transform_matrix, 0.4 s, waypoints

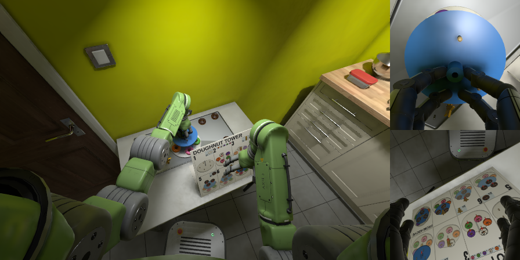R 348 -173 281, 0 0 -100, 0 100 0, 126, tips 18 -74 147, 18 74 147, -18 74 147, -18 -74 147. L 594 120 133, -6 3 -100, -46 -89 0, 20, tips 18 18 147, 18 -18 147, -18 -11 146, -18 12 146. Base. Camera 106 6 879, 58 5 -81, 8 -100 0
right matrix: -1.000 0.000 -0.001 0.348 0.000 1.000 0.000 -0.173 0.001 0.000 -1.000 0.281; gripper: 0.126; thumb: 0.018 -0.074 0.147; index: 0.018 0.074 0.147; middle: -0.018 0.074 0.147; ring: -0.018 -0.074 0.147
left matrix: 0.887 -0.458 -0.056 0.594 -0.457 -0.889 0.026 0.120 -0.062 0.002 -0.998 0.133; gripper: 0.020; thumb: 0.018 0.018 0.147; index: 0.018 -0.018 0.147; middle: -0.018 -0.011 0.146; ring: -0.018 0.012 0.146
base: 0.000 0.000 0.000

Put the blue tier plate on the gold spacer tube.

right matrix: -1.000 0.000 -0.001 0.348 0.000 1.000 -0.001 -0.172 0.001 -0.001 -1.000 0.281
left matrix: 0.887 -0.458 -0.055 0.595 -0.457 -0.889 0.026 0.121 -0.060 0.002 -0.998 0.128; gripper: 0.005; thumb: 0.018 0.014 0.146; index: 0.017 -0.012 0.145; middle: -0.018 -0.009 0.145; ring: -0.018 0.010 0.145
